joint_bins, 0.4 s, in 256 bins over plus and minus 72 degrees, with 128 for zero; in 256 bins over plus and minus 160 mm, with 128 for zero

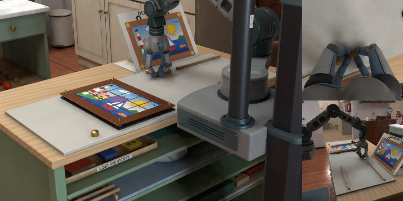R joints 59 -61 50 79 0 51 -13, 616 -127 830, 0 0 -100, 97 26 0, 20, tips 0 -20 156, 19 0 156, 0 19 157, -20 0 157. Torso joints 590. Base. Camera -838 1086 1493, 72 -58 -38, -64 -77 -2

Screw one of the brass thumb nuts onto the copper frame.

132 123 123 127 128 134 124 7 128 125 129 132 128 130 128 132 130 125 128 130 127 128 128 128
